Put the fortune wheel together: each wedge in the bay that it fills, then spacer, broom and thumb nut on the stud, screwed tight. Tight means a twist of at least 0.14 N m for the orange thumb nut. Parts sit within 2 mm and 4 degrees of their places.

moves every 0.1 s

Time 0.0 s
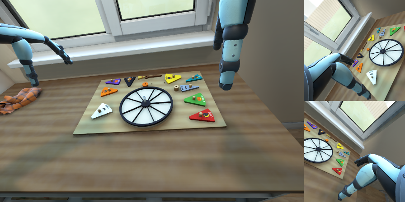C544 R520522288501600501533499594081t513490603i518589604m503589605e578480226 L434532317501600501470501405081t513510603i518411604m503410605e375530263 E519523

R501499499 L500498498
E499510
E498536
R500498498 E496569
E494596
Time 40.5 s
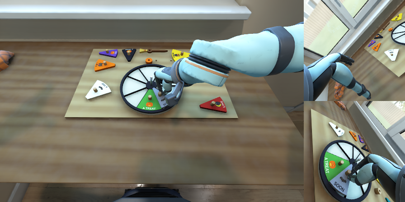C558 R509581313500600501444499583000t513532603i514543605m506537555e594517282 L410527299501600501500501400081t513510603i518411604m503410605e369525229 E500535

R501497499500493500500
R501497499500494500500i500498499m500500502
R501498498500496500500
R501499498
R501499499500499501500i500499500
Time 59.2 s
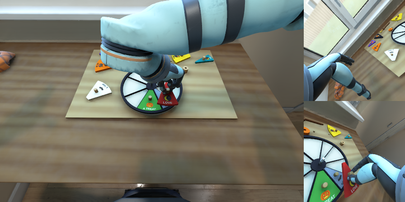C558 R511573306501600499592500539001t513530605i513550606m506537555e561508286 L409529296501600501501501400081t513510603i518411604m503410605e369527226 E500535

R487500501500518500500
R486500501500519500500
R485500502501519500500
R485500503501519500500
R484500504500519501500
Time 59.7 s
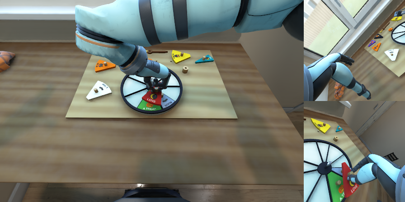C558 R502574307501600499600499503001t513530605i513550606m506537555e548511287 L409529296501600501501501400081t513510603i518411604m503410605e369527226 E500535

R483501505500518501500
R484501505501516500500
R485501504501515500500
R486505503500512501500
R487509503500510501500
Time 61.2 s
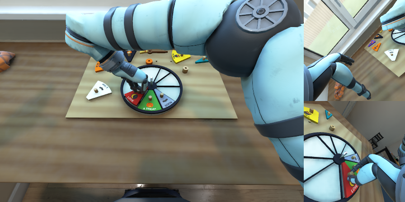C558 R489583312500600499595499468002t512529604i514549605m506537556e530523286 L409529296501600501501501400081t513510603i518411604m503410605e369527226 E500535

hold
hold
R501499498500501500500
hold
R501499498
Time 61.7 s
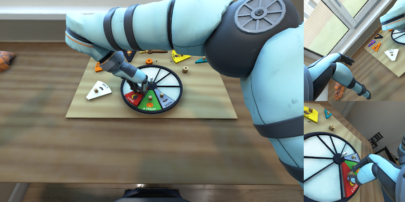C558 R489583312500600499594499467002t512529605i514550606m506537556e529523286 L409529296501600501501501400081t513510603i518411604m503410605e369527226 E500535

R500499498
R500500498
hold
R502501499
R502501499
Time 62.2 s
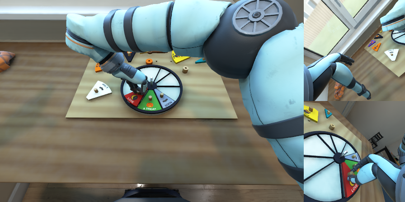C558 R489584312500600499594499467002t512529605i514550606m506537556e529523286 L409529296501600501501501400081t513510603i518411604m503410605e369527226 E500535

R501501499
R501501499
R501501499
R501501499
R501501498
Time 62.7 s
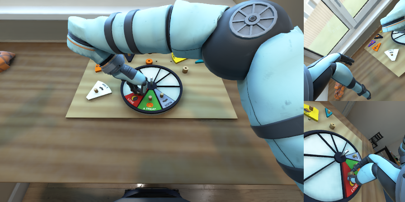C558 R489585312500600499594499467002t512530605i514550606m506537556e529524286 L409529296501600501501501400081t513510603i518411604m503410605e369527226 E500535

R501501498
R501498499
hold
hold
hold
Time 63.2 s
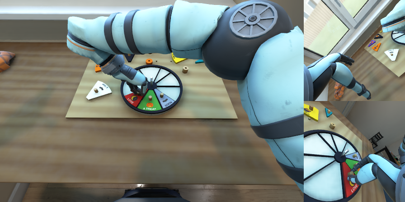C558 R489585312500600499594499467002t512530605i514550606m506537556e529524286 L409529296501600501501501400081t513510603i518411604m503410605e369527226 E500535

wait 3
R502499499t501504499m500499501
hold
R502500498t501503499i500496499
Rt500501500i500499500m500501500
Rt500499500i500501500m500501499
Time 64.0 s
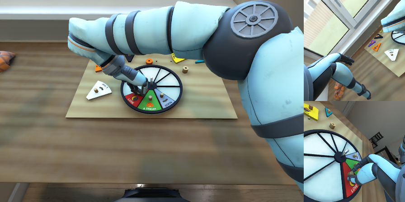C558 R489585311501600499594499467002t513529605i513550606m506537557e530525286 L409529296501600501501501400081t513510603i518411604m503410605e369527226 E500535

Rt500499500i500501500
Rt500498500i500502500
Rt500498500i500503500
Rt500494500i500506500m500500501
Rt500493500i499506500m500499503
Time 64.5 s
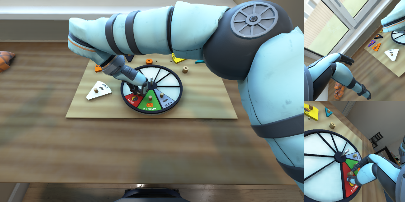C558 R489585311500600499594499467007t512526605i514554606m506537556e530525286 L409529296501600501501501400081t513510603i518411604m503410605e369527226 E500535

Rm500499504
Rm499499504
hold
Rm500500502
hold
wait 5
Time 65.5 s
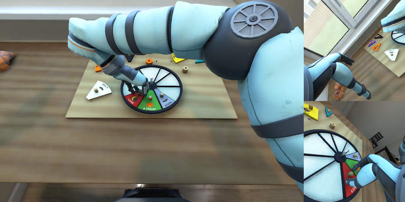C558 R489585311500600499594499467015t512520605i513558606m506536562e530525286 L409529296501600501501501400081t513510603i518411604m503410605e369527226 E500535

R501493499t500499500i500501500
R500487499
R501480498500501500500
R503476498500500500500
R508474502500497500500
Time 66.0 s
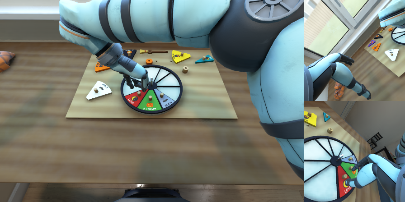C558 R490576312500600500595499467016t512520605i513559606m506536562e529519284 L409529296501600501501501400081t513510603i518411604m503410605e369527226 E500535

R515474508500493500500
R524478516500487500500
R530483521500483500500
R530489521500482500500
R528493519500481500500
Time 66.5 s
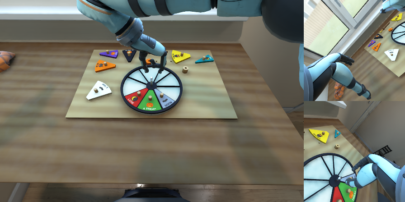C558 R503568322500600499600500495016t512520605i513559606m506536562e539509284 L409529296501600501501501400081t513510603i518411604m503410605e369527226 E500535

R525496516500481500500
R524497514500481500500
R523497514500481499500
R522497514500481499500
R522497515501481500500
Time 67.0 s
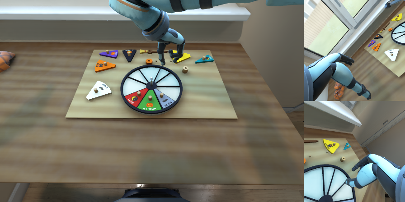C558 R515567331501600499595499531016t512520605i513559606m506536562e553505285 L409529296501600501501501400081t513510603i518411604m503410605e369527226 E500535

R522498515501482501500
R522498515500482500500
R523498515500481500500
R523499516500481500500
R524501517500481500500
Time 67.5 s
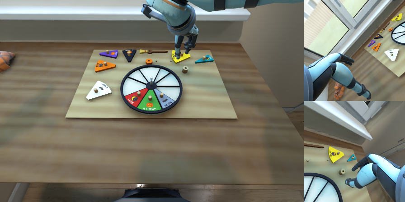C557 R528565342501600499579499562016t512520605i513559606m506536562e569504285 L410527299501600501500501400081t513510603i518411604m503410605e369525229 E500535

R524504517500482500500
R524506517501482500500
R524509517501481500500
R525512517500481501500
R528513519500482501500
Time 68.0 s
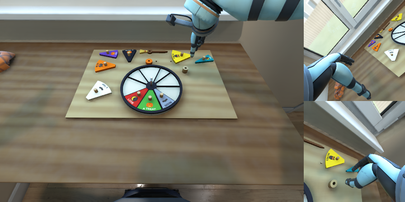C557 R542571352501600499552500586016t512520605i513559606m506536562e585509283 L410527299501600501500501400081t513510603i518411604m503410605e369525229 E500535

R530515520501483500500
R530514519501485500500
R529512518500488501500
R525510516500492501500
R521510513501495500500
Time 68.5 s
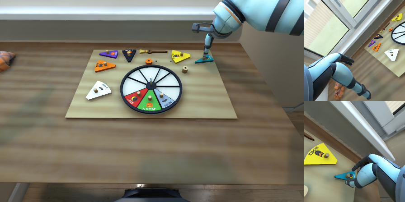C557 R556578362501600499531500595016t512520605i513559606m506536562e595518282 L410527299501600501500501400081t513510603i518411604m503410605e369525229 E500535

R513512507501497500500
R506514502
R502512500
R501509499
R500505498
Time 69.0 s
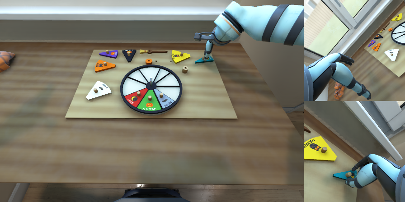C557 R559585364501600500529500596016t512520605i513559606m506536562e597522282 L410527299501600501500501400081t513510603i518411604m503410605e369525229 E500535

R500502498
R500501498
R500501499
R500500499
hold
hold
